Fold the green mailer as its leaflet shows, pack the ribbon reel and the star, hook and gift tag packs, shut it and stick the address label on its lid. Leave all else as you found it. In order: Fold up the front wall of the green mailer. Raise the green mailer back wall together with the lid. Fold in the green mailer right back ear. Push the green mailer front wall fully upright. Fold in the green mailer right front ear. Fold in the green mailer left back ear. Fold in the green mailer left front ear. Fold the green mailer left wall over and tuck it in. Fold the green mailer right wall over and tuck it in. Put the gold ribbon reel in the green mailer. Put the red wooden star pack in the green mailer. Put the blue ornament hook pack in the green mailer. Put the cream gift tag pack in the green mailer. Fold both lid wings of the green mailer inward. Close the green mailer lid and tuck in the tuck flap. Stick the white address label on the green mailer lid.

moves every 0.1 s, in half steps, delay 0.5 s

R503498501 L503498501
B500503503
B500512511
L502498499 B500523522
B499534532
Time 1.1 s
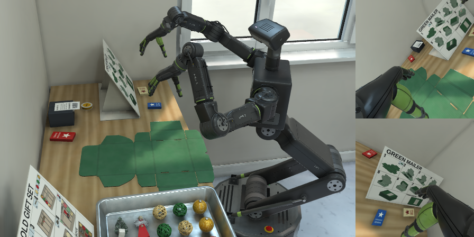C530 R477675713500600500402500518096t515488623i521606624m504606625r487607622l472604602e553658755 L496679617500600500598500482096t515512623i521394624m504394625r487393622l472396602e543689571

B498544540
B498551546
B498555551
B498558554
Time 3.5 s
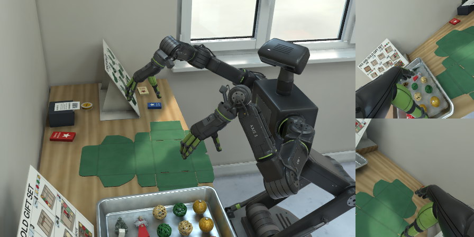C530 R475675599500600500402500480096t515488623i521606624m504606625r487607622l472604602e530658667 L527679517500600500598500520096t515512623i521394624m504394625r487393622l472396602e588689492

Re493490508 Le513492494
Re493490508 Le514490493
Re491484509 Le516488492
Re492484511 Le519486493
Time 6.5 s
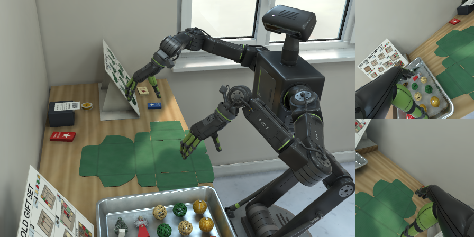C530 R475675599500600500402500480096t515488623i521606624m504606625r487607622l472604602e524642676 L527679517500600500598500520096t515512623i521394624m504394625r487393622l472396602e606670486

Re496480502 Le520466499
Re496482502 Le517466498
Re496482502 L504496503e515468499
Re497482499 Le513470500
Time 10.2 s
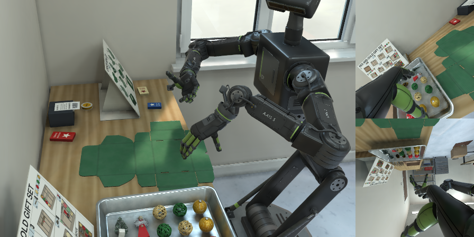C530 R504655583444454432551546427096t515488623i521606624m504606625r487607622l472604602e533666706 L527679517500600500598500520096t515512623i521394624m504394625r487393622l472396602e615653485

R536594567476540394500
R547588562481540404500
R555578555486538415500
R556566550490534427500e524500521
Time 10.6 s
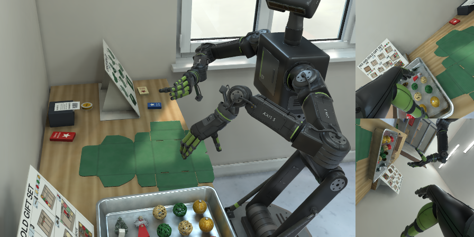C530 R497673600411519459534469411096t515488623i521606624m504606625r487607622l472604602e542673715 L527679517500600500598500520096t515512623i521394624m504394625r487393622l472396602e615653485

R556556545494532438500
R551544539497526450500
R545534531498520461500
R534522523499516471500
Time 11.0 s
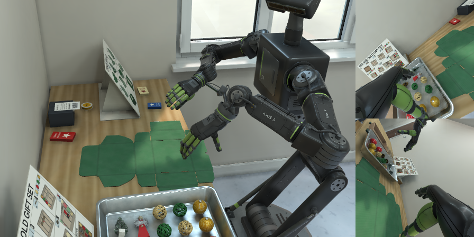C530 R507695614438575475473450418096t515488623i521606624m504606625r487607622l472604602e550677722 L527679517500600500598500520096t515512623i521394624m504394625r487393622l472396602e615653485

R521512514500510482500
R510504506501504493500
hold
hold
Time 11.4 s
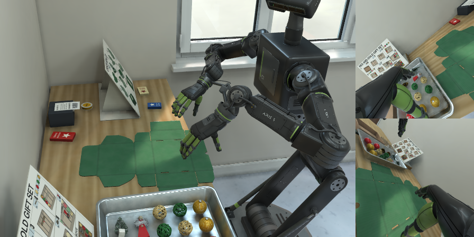C530 R519708624471594481437466430096t515488623i521606624m504606625r487607622l472604602e555678726 L527679517500600500598500520096t515512623i521394624m504394625r487393622l472396602e615653485

R501498502500500500500
hold
Rt502507501i501511495m500512497r499511496l497506496
Rt503518502i502508496m500519494r498518492l496505496
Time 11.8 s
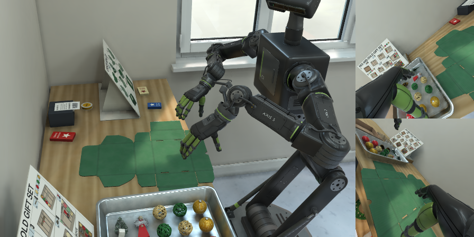C530 R524710626481597482429474434096t515488623i521606624m504606625r487607622l472604602e557678728 L527679517500600500598500520096t515512623i521394624m504394625r487393622l472396602e615653485

Rt504531503i502508497m500519494r497518492l496505496
Rt504540500i502508496m500514494r498516491l497505496
Rt503535498m500510496r499511493
Rt503531495i501509495m500508497
Ri501509494m500506498l499505496
Ri501509494m500506498
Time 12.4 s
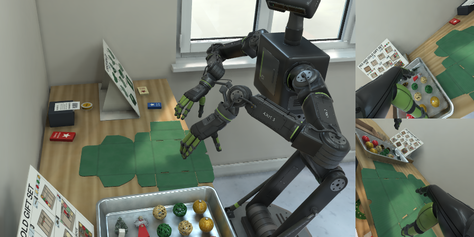C530 R524710626481597482429474434096t517500625i522611622m504620621r486620616l469608600e557678728 L527679517500600500598500520096t515512623i521394624m504394625r487393622l472396602e615653485

Ri500507495m500504498l498505496
Ri500507495l498505496
Rt501501499i500506495l498505496
Rt501501499l499504496
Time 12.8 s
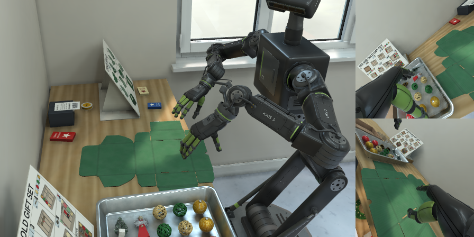C530 R524710626481597482429474434071t521542623i524621617m504634616r485633608l468609599e557678728 L527679517500600500598500520096t515512623i521394624m504394625r487393622l472396602e615653485

hold
Rt500501499
hold
R504496503
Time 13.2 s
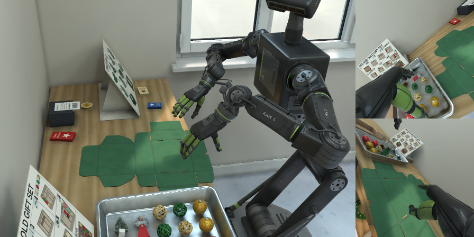C530 R524710626481597482429474434072t522548621i524630611m504639614r485634608l466615594e557678728 L527679517500600500598500520096t515512623i521394624m504394625r487393622l472396602e615653485

hold
Rt499500500
Rt497499501
Rt497500501
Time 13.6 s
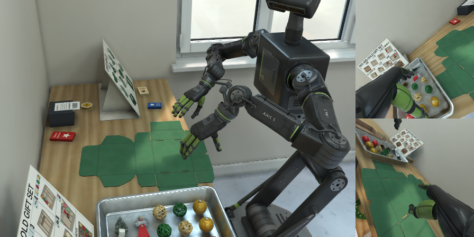C530 R524710626481597482429474434071t523549620i524631610m504639614r485634608l465617592e557678728 L527679517500600500598500520096t515512623i521394624m504394625r487393622l472396602e615653485

Rt498499501
R505500502t498498501 L500500509500504500500
R511504504t498498501 L498504519500510500500
R516510505499500503500t499500500 L495512534500520500500
R523516506497500504500 L492520547500528500500
R526520507497500504500 L489524553500530500500
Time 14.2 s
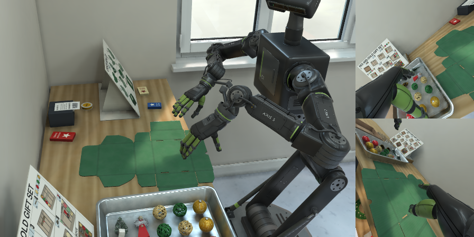C530 R524710626481597482429474434071t520549621i524631610m504639614r485634608l465617592e557678728 L527679517500600500598500520096t515512623i521394624m504394625r487393622l472396602e615653485

R526520507496500502500t501500500 L487526554500532500500
R525522505496500502500t501500500 L488526551501532502500e479516506
R524522504497500504500 L489528548501532502500
R524522504497500504500 L489528548498532501500
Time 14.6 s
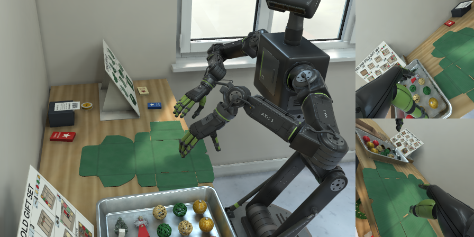C530 R525711627480596482430473434073t518547622i524631610m504639614r485634608l465617592e558678728 L526681520500600500599500512096t515512623i521394624m504394625r487393622l472396602e614654486

R525522505497500504500 L489530550500530500500
R523524506496500504500 L488532551501530502500
R522526504 L488536551501532502500
R520528504497500504500 L485536550500532500500
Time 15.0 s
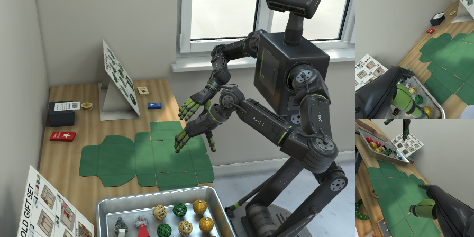C530 R531716628479596480430470435072t519548621i524631610m504639614r485634608l465617592e563680731 L523687532500600500599500488096t515512623i521394624m504394625r487393622l472396602e608659487

R517528503496500504500 L484538548500532500500
R514528502 L483538547501532502500
R514528502497500504500 L483542547500532500500
R513528503e514504502 L485544546500530500500
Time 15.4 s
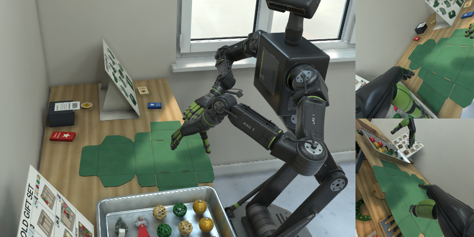C530 R535721628476594477431467436072t520549621i524631610m504639614r485634608l465617592e569683732 L520694542500600500594500465096t515512623i521394624m504394625r487393622l472396602e602664490

R513530503496500502500 L488546547501532502500
R511530504 L489548548501532502500
R511530504499500503500 L486550547500530500500
R510528502499500503500 L484550548500530500500
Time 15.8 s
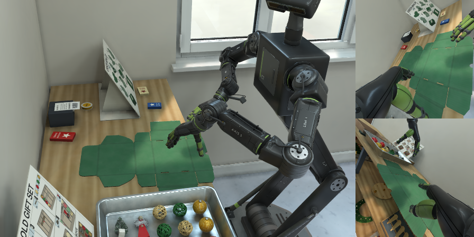C530 R538727629474593475432464436072t520549621i524632609m504639614r485634608l465617592e574685733 L517702552500600500584500445096t515512623i521394624m504394625r487393622l472396602e595670494

R509530500499500503500 L484550548501532502500
R508530498497500504500 L485554546499532503500
R508530498 L485556546498532501500
R506526499498500501500 L487550540500528500500
